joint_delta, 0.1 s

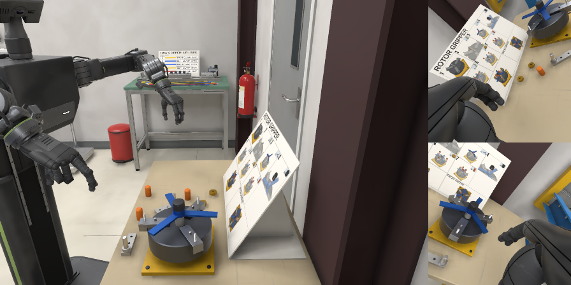R joints 7 91 1 129 77 -61 42, 442 -318 241, 2 11 -99, 100 6 2, 81, tips 12 -10 103, 20 87 105, 5 90 105, -8 34 56, -18 33 50. L joints 103 75 -100 132 72 -58 38, 443 219 213, 0 0 -100, -90 43 0, 55, tips 13 -5 104, 20 -73 106, 6 -73 105, -8 -34 56, -18 -33 50. Torso joints 733. Base. Camera 863 -754 542, -24 90 -38, 97 25 -1

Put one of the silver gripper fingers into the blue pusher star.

R626427368498463469514500t500500500i500503499m500500500r500500500l500500500 L500500499500499500500501t500500500i500500500m499500500l500500500 B500500500
